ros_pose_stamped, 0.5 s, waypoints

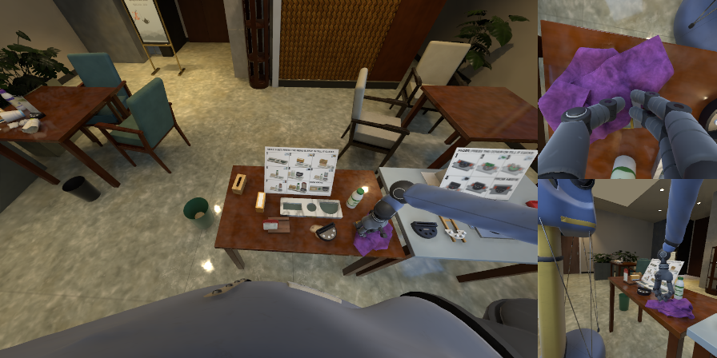R 512 -488 809, 0 -11 -99, -15 98 -11, 7, tips 0 -15 177, 15 14 178, -15 14 178. Base. Camera 129 -4 1742, 60 5 -80, 8 -100 -1
pose: {position: {x: 0.5119, y: -0.4877, z: 0.8090}, orientation: {x: 0.073, y: -0.996, z: 0.055, w: 0.002}}
gripper: {position: 0.0067}
thumb: {thumb_x: 0.0000, thumb_y: -0.0152, thumb_z: 0.1768}
index: {index_x: 0.0152, index_y: 0.0140, index_z: 0.1783}
middle: {middle_x: -0.0152, middle_y: 0.0139, middle_z: 0.1780}
base: {forward: 0.0000, left: 0.0000, turn_left: 0.000}

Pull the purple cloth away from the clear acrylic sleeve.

pose: {position: {x: 0.5144, y: -0.4900, z: 0.7935}, orientation: {x: 0.074, y: -0.996, z: 0.049, w: 0.000}}
gripper: {position: 0.0072}
thumb: {thumb_x: 0.0000, thumb_y: -0.0155, thumb_z: 0.1769}
index: {index_x: 0.0152, index_y: 0.0139, index_z: 0.1784}
middle: {middle_x: -0.0152, middle_y: 0.0143, middle_z: 0.1786}
